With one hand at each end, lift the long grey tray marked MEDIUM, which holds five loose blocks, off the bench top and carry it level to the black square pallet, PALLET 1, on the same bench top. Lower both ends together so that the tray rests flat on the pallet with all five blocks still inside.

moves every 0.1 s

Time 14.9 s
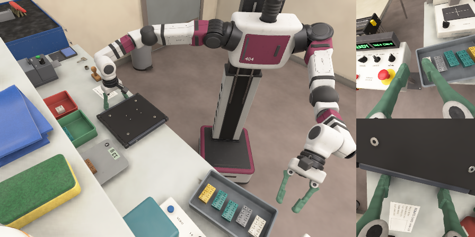C548 R427688443500600500427500432100e471618481 L579654305452559434419500559028e634631393

R527499475498501499500
R527498474 L501501499
R527496473
R528496472499501499500
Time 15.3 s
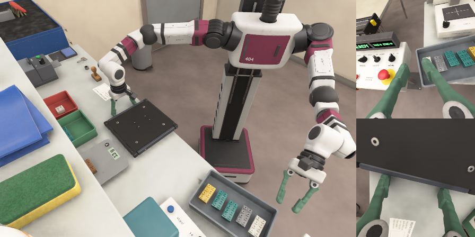C548 R440687431501600499426500433100e471616480 L579654305452559434419500559028e634631393

R529497472
R530499472
R529500472499500499500
R529501472
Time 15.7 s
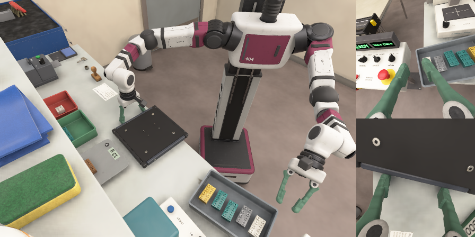C548 R452687420501600499425500434100e471620476 L579654305452559434419500559028e634631393

R528500473499500498500
R529499472498501498500
R530498472
R532498471
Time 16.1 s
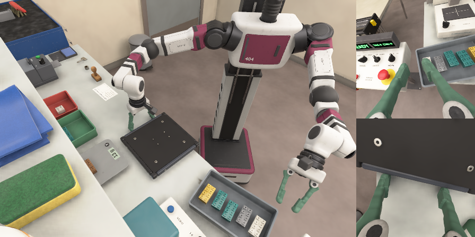C548 R464687409502600498424500435100e472628469 L579654305452559434419500559028e634631393

R532497471499500499500
R531497471
R529498472498500498500
R526499475
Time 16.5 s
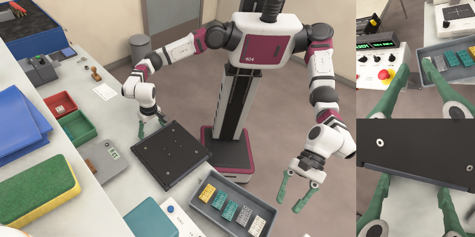C548 R476686397503600496423500436100e475637459 L579654305452559434419500559028e634631393

R522500478499501499500
R517500482 L501500499
R513500487
R509500491
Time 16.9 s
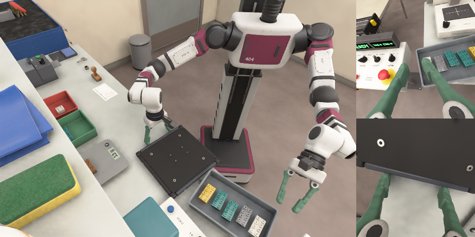C548 R482686391503600496423500437100e479642452 L579654305452559435419500559028e634631393

R506501494
R504501497
hold
R501501499
hold
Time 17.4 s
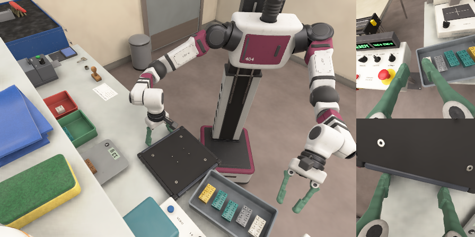C548 R483686390503600496423500437100e480643450 L579654305452559435419500559028e634631393

R500500500
R499493501499499499500
R498484502498498498490
R503473499497497497488
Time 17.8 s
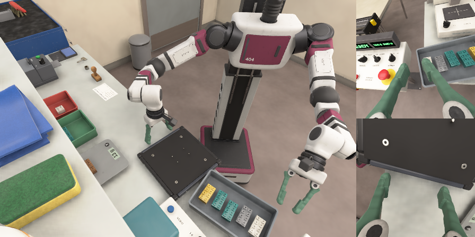C548 R483681390505600494424500435100e478640451 L579654305452559435419500559028e634631393

R511465494496497496476
R522468483496496495500
R532475472496495495464
R538481467496496495500 L501501499
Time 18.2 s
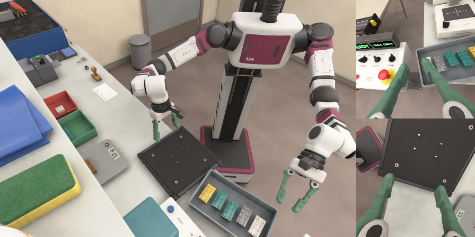C548 R494668381513598488428501430083e479637444 L579654305452559435419500559028e634631393

R539484466496496495465
R539485466495496495500
R538485466495496495470
R540488467495496494500
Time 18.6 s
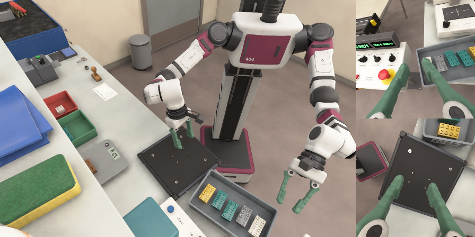C548 R511662366522596482433502426047e490639428 L579654305452559435419500559028e634631393

R542490467495496494476
R541492466494496495500
R540493466494496495500
R539494467495496495500
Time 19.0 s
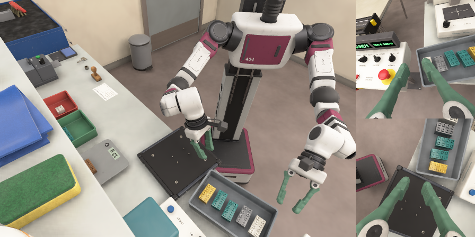C548 R529658351531592477438502422027e502639415 L579654305452559435419500559028e634631393

R536496469495496496500
R527498476495497497500
R517499485497498498500
R507499493
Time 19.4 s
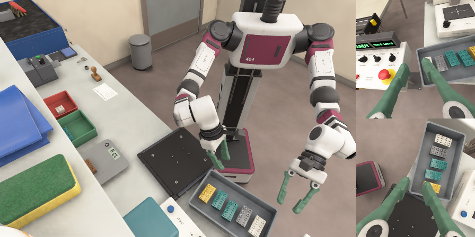C548 R540658342535590475442500419027e512636408 L579654305452559435419500559028e634631393

R501499498
hold
hold
R500501500
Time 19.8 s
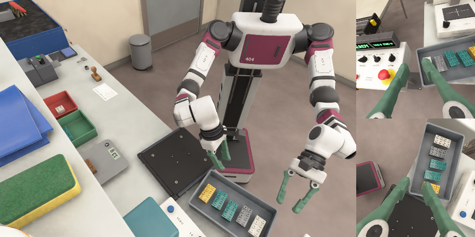C548 R540657341535590475441500419027e513636407 L579654305452559435419500559028e634631393

R500505500e499506501 L500505500e500506500
R500513500e499514501 L500513500e500514500
R500520500e499521501 L500520500e500520500
R500524500e499524501 L500524500e500523500
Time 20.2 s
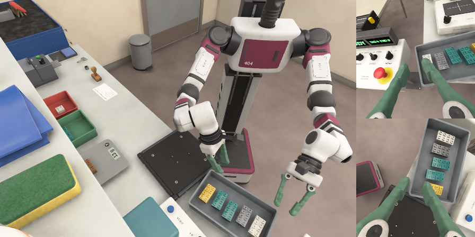C548 R540664341535590474441500419027e513641408 L579661305452559435419500559028e634637393

R500525500e500524501 L500526500e500524501
R500523500e500523501 L500524500e500522500
R500518500e499520500 L500518500e500520500
R500510500e499513499 L500509500e500513499
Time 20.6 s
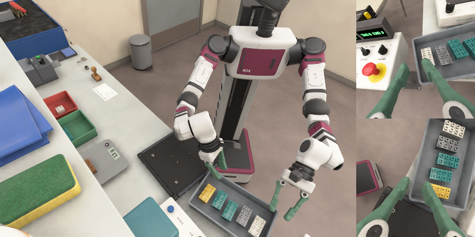C548 R540674341535590474441500419027e513651408 L579670305452559435419500559028e634647393

Le500505500
hold
hold
hold
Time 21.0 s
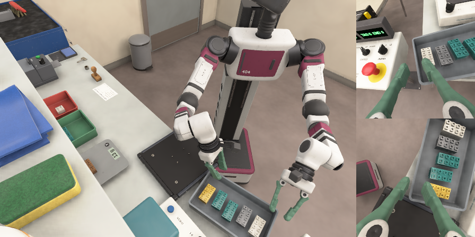C548 R540674341535590474441500419027e513652407 L579670305452559434419500559028e634648393

hold
R500508500 L500508501
R500516501 L500515502
R501519501 L500518501
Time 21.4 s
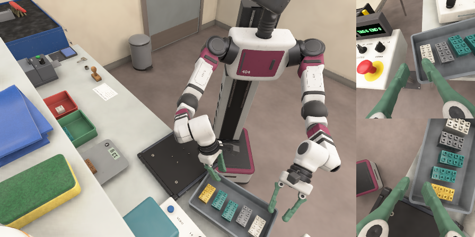C548 R540678341535590474441500419027e513654408 L579675305452559435419500559028e634650393

R501519502 L500517499
R501515501 L501514500
R500510500500500500503 L501510501500500500503
R500504500499500500503 L501505500500500500503
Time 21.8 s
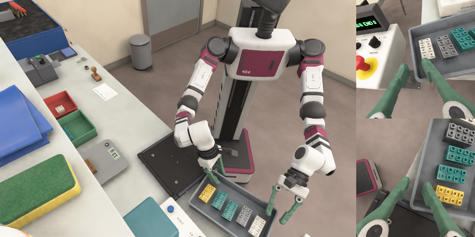C548 R540684342535590474441500419027e513658410 L579680305452559435419500559028e634652394

R500501500499500500503 L501503500500500500503
R500500500500500500503 L500501500500500500497
R500500500500500500495
hold
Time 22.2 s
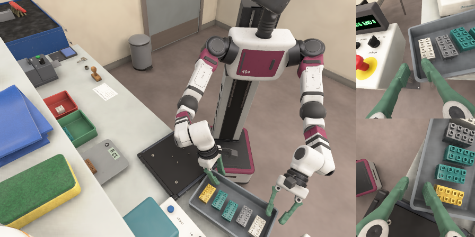C548 R540684342535590474441499419031e513659410 L579680305452559435419500559026e634651394

R500500500500500500469 L501500500500500500474
hold
hold
L500500500
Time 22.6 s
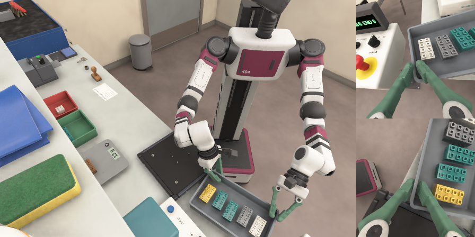C548 R540684342535590474441499419007e513659410 L579680305452559435419499559005e634651394

hold
hold
hold
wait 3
R501497500 L500497500
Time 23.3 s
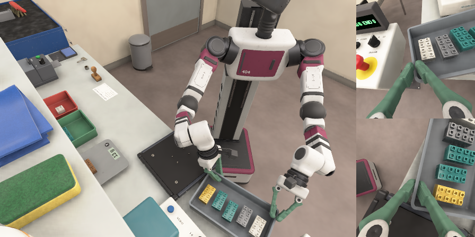C548 R540684342535590474441499419002e513659410 L579680305452559435419499559002e634651394

R501493501 L500492500
R501486500 L499485500
R500480500 L498480501
R499478502 L498478503
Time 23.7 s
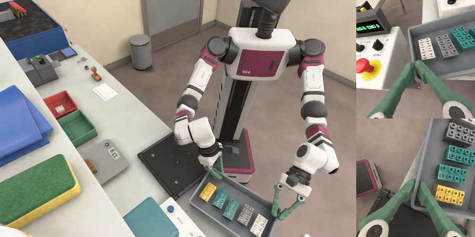C548 R540679342535590474441500419002e513656409 L579675305452559435419500559002e634650393

R499478504 L497479505
R498482505 L497482505
R498487504 L497487504
R498493502 L498493502
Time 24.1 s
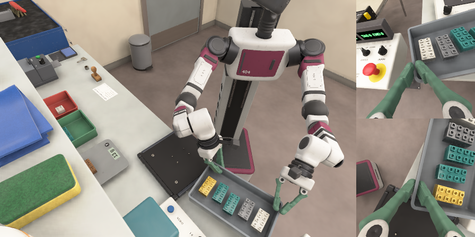C548 R539672343535590474441499419002e511653408 L578668306452559435419500559002e634649393

L499498501
hold
hold
R498500506500502500500 L494499504499502500500
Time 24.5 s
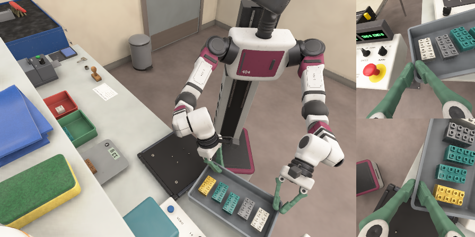C548 R539671343535590474441500419002e511652408 L578667306452559435419500559002e634649393

R493500513500504500500 L487498508499503500500
R486500524500506500500 L477498515499506500500
R480500534501508500500 L469499522500509500500
R477500540501509500500 L463500526500510501500
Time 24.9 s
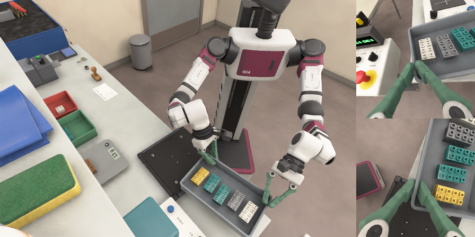C548 R533671353533590470434499425002e503657416 L569667312447559439425500566002e630650394

R476500542501510500500 L461500527500510501500
R477500541501510500500 L462500528500511500500
R478500539501510500500 L463500527500511500500
R478500537501510500500 L462501528499511501500
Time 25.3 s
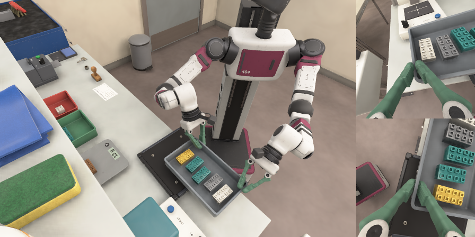C548 R524671368529589465424499435002e488658432 L553667323439559447435500576002e622652397

R477501535501510500500 L462502528499511501500
R478501534501510500500 L463502529500511500500
R479501532501510500500 L464501528500510500500
R483501528501508500500 L469502524500509501500
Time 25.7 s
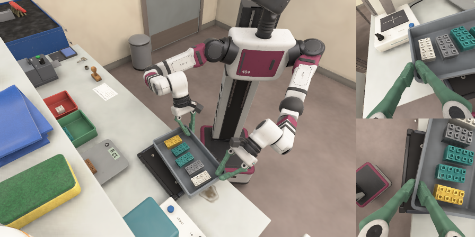C548 R513672385523589461414500449002e474647454 L535669336431559458448500585002e614651401

R487502522501507500500 L475502519500508501500
R492505515501505501500 L483504514500506501500
R496507509 L490505509
R498509504501501500500 L495507505
